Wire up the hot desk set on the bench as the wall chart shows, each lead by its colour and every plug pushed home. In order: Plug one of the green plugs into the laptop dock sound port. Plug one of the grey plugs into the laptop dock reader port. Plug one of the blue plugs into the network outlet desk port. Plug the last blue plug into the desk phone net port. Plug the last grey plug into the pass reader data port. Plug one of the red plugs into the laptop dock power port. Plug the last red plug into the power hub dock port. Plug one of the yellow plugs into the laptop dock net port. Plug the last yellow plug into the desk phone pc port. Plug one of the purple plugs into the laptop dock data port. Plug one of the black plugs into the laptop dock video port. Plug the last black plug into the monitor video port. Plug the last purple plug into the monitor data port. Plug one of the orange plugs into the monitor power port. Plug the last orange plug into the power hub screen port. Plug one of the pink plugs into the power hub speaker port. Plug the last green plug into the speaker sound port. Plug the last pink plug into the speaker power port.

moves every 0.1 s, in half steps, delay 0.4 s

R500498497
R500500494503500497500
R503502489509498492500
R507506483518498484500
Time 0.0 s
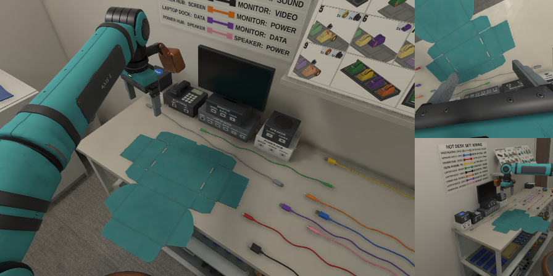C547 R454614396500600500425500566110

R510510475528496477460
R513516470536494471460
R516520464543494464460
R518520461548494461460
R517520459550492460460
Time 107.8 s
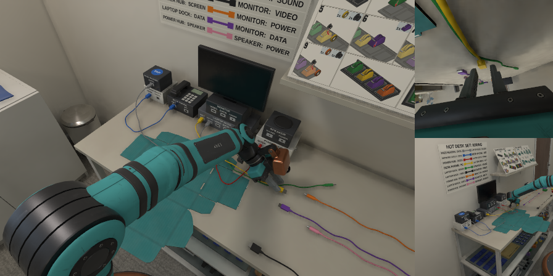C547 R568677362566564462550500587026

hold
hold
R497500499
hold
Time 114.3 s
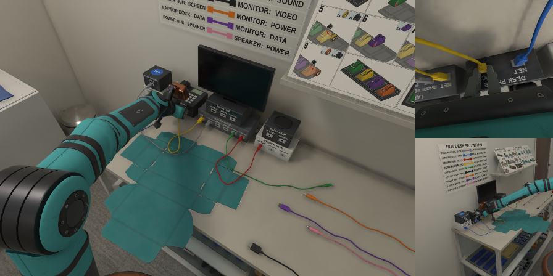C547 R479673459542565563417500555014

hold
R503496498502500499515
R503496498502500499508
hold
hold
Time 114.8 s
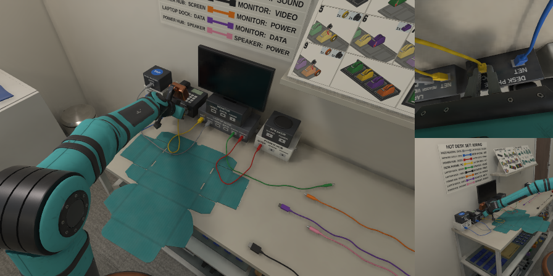C547 R479673459542565564417500555014

R497488492
R492472484
R497456466498496501500
R512446442497490502500
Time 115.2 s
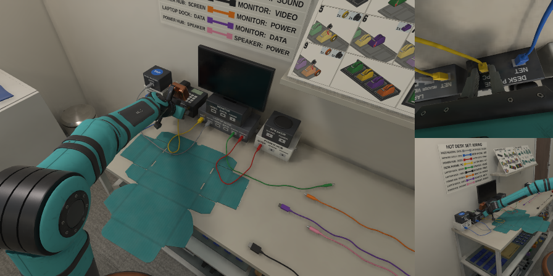C547 R479673459542564564417500555022

R534452425495482503500
R552466417493476504500
R563480418493474504500
R567488419493472504500
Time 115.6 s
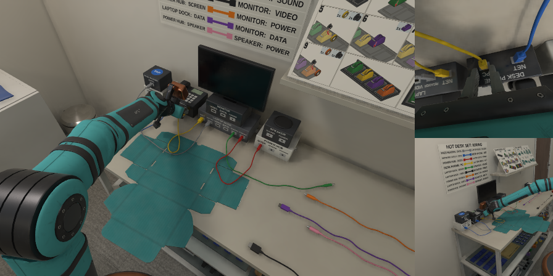C547 R478671457542564564416500555022

R569490420493472504505
R571490419495472503500
R570492419494470502500
R574492413494468502500
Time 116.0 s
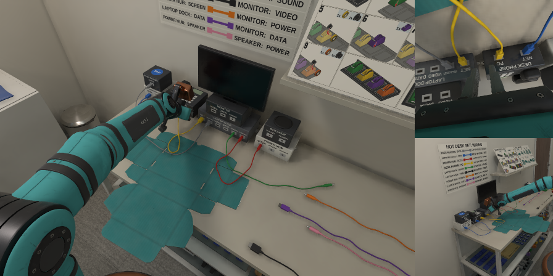C547 R486665444532568566410500544022

R580492404494464502500
R588492397496462499500
R596492388496456499500
R602494383498454498500
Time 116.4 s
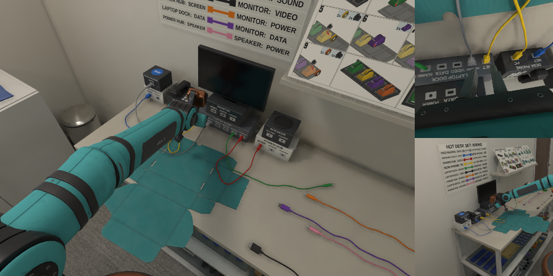C547 R496664433522570568405500531027

R607496379500452500500
R609498379500450500500
R609498378502450500500
R609500379502448500500
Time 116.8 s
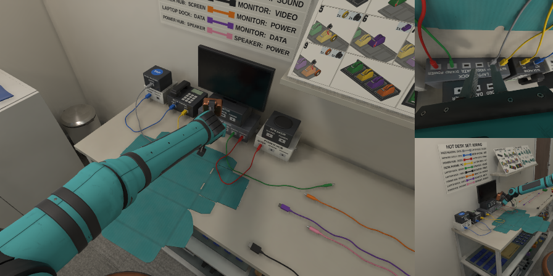C547 R510663417507572569401500511027

R607500376504450501500
R608502373503448503500
R606502374503448503500
R607504374503448503500
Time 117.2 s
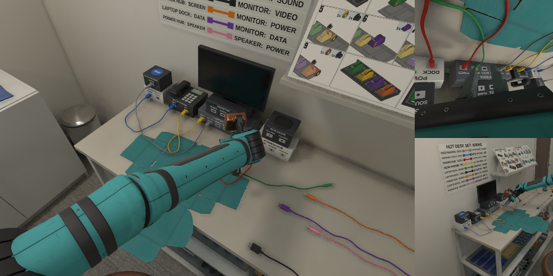C547 R527663398489572569401500484027

R608506374503448504500
R608506373504450505500
R609510371504448505500
R606512375504450505500
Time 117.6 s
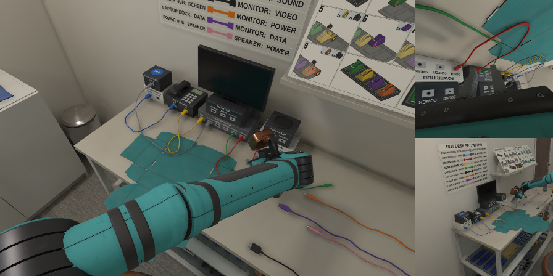C547 R545663378469570565410500457027

R599516384503454505500
R585518399500460506500
R568518420500468506500
R548514442498476504500
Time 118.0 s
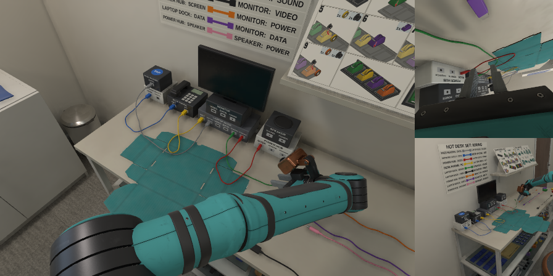C547 R562663358451567556425501434027

R527508466
hold
R501500494497496499500
hold
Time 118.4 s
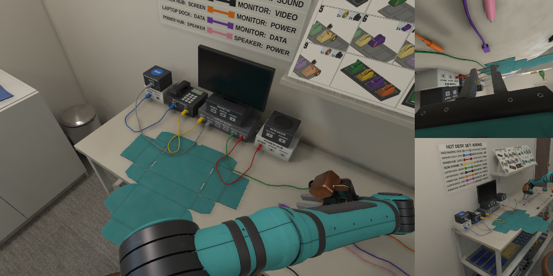C547 R577666341438564545442501419027

hold
R481510512
R461522521
R441536534
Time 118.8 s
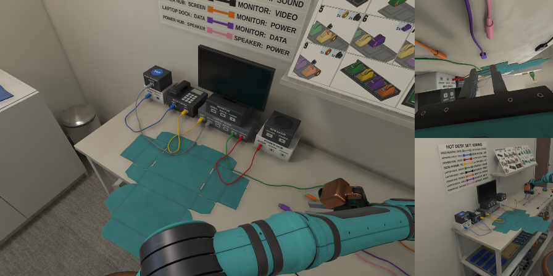C547 R581667337434563541447500415027

R433546539
R441546534
R456542525
R475532513
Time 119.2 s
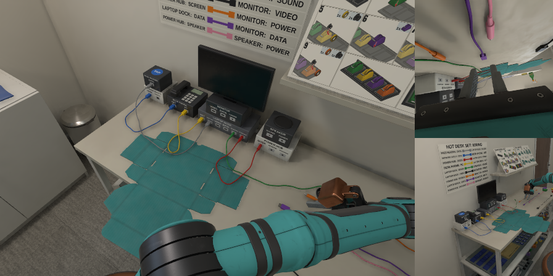C547 R579669338434564540448500415027

R486522508
R493512504
hold
hold
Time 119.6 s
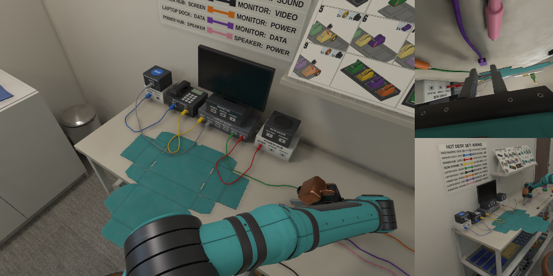C547 R570676344434564540448499415027

hold
hold
hold
hold
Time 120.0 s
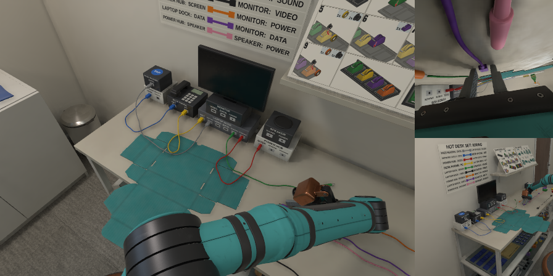C547 R569679345434564540448500415027

R494498501
hold
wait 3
R498496501502500499473
hold
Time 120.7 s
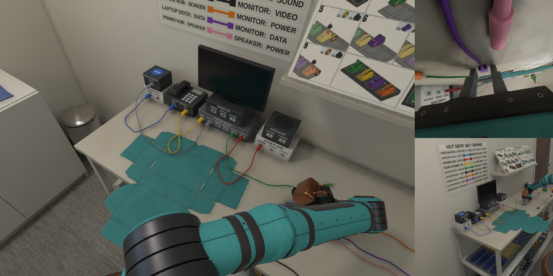C547 R568680345434564540448499415027

hold
hold
R496488500
R495468503500502500500
R485450518499512498500
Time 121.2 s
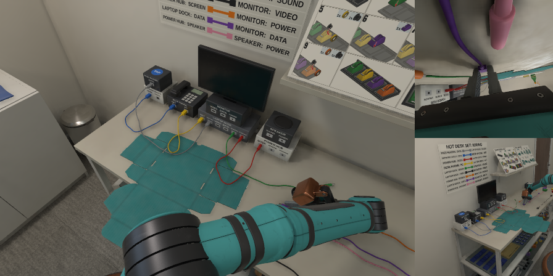C547 R568680345434564540448500415015

R470442542498526497500
R450444570498542497500
R437450592497554495500
R430456605496562495500
R428460611496566496500
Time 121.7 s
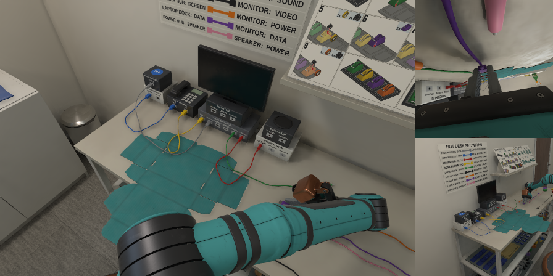C547 R567675346436564542445500416015

R426464611496568496500
R426466612495568496500
R424468611498568496500
R425470610497568496500
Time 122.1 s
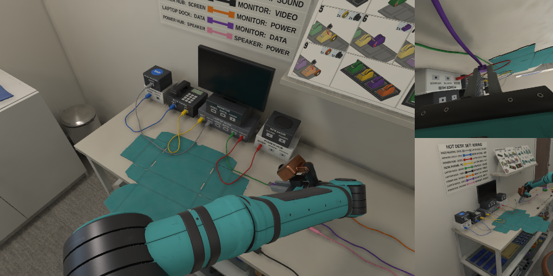C547 R558668361451567556424499435015

R425472610499568497500
R426476607501568498500
R427482608502568498500
R426488607502568498500
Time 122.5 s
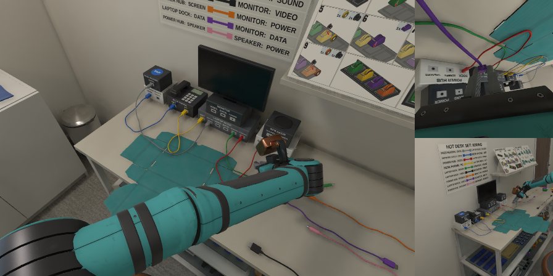C547 R546663379475569568406499467015

R431494601504564498500
R437502592506558498500
R443508581508550497500
R450516569507542496500
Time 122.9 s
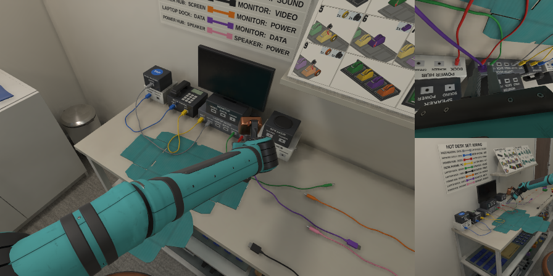C547 R535660396502570571400499504015

R457520561507534496500
R464524554507528497500
R470528549507526497500
R476534546507522496500
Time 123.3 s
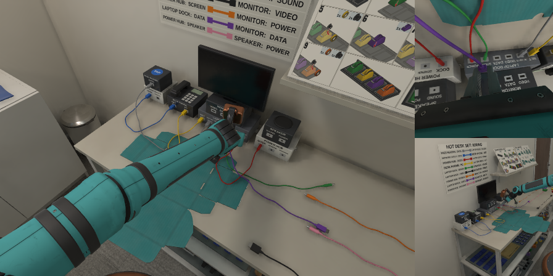C547 R525661410525569568406500535015

R487540542505516497500
R497540534503510498500
R505538527
R509530518
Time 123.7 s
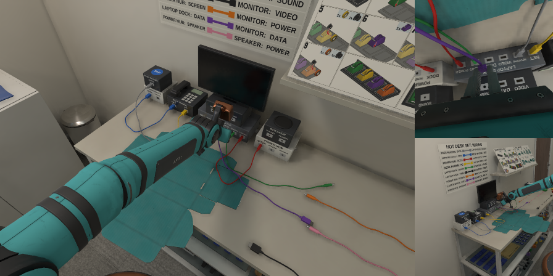C547 R520665419538566565413500550015

R505516508
hold
hold
hold
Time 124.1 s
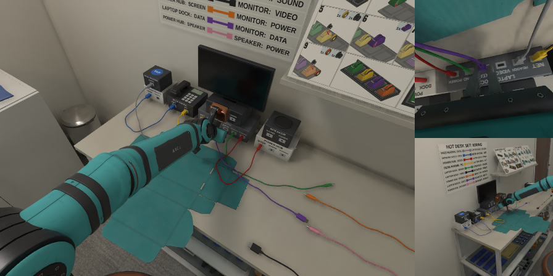C547 R519672425542564564416501555015

hold
hold
R502498496
hold
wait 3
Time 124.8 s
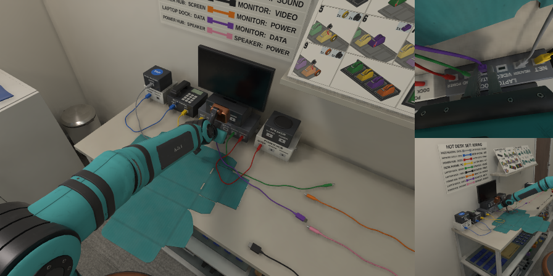C547 R520674426542564564416500555015

R500498500
R503496505
R505496508503502501500
R507496510
R507496510
R507496510500500500500
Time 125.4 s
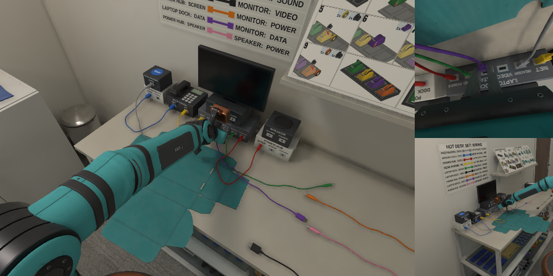C547 R520674426542564564416500555015

R508496512
R508496512
R508496512
R509496513
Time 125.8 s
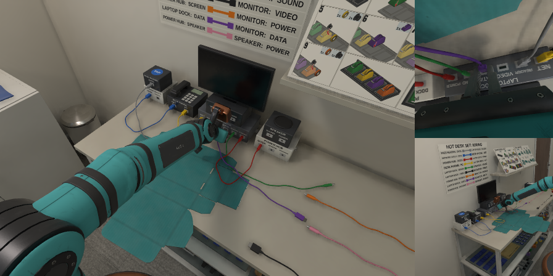C547 R521674428543564564417500556015

R509496513
R509496513
R509496511
R511496512
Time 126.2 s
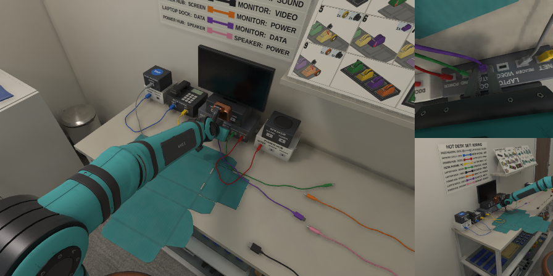C547 R522674429542565563417500556015

R499498498500500500500
R499498498503500498500
R499498498503500498500
hold
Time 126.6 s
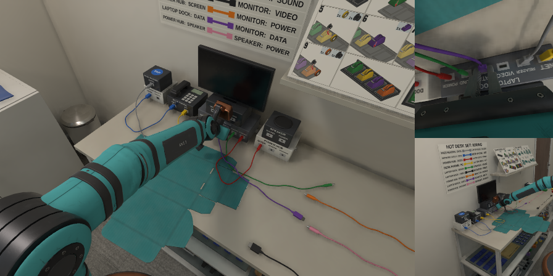C547 R522674430542565563417500556015

hold
hold
R500496500502500499515
R500496500502500499508
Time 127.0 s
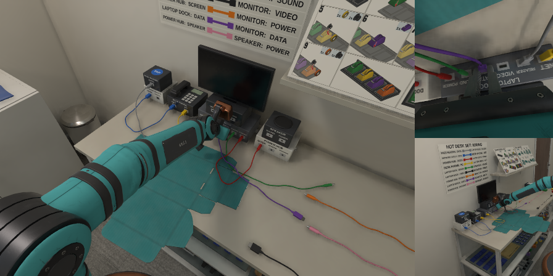C547 R522674430542565563417500556015

hold
R496482491
R489466481
R488450460500496500500
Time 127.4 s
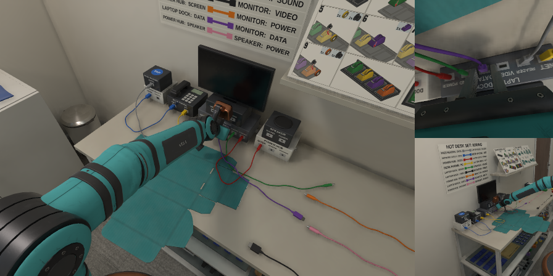C547 R522674430543564564417500556030

R489448445497490502500
R498456429495484503500
R508470424492478505500
R514482416491474505500
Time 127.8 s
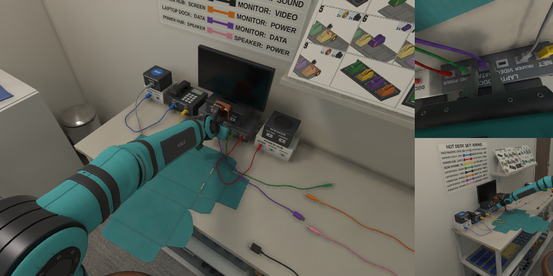C547 R522671429543564564417500556023

R517488409491468505500
R518490402493466504508
R523490390493460503500
R528488376494454502500
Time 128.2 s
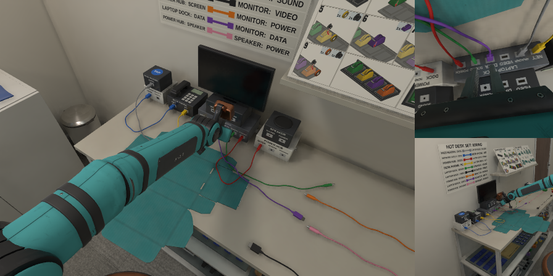C547 R522665418536567565412500548023

R532490359496446501500
R536492344498440501500
R541496334500436500500
R544498329502434500500
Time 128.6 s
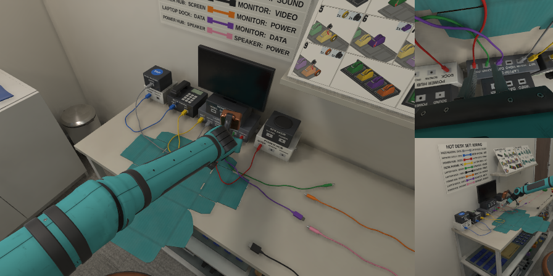C547 R525664402522571567405500531031

R544500328502434500500
R544502328504434502500
R544502327504434503500
R545506326503432503500
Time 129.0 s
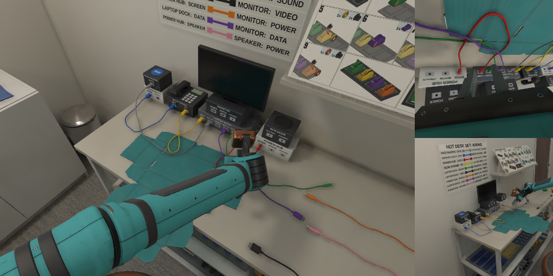C547 R531663378499571570400500499031

R544508323505432504500
R544512323504432506500
R543516327503434506500
R540518340503438507500
